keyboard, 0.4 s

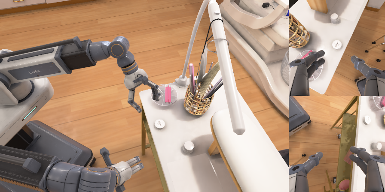R -57 691 203, 21 90 40, 85 -36 38, 67, tips 0 -44 145, 12 40 146, -12 40 146. L 15 673 464, 41 82 -39, -78 9 -62, 66, tips 0 44 146, 12 -39 147, -12 -39 147. Camera 766, 0 80 59, 100 0 0

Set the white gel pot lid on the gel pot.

R> d33 w17 i10 e13 l1 x13 thumb 0 8 0 index 0 -5 0 middle 0 -5 0 L> d37 f21 s34 k4 e5 l7 x19 thumb 0 -6 -1 index 0 6 -1 middle 0 6 -1
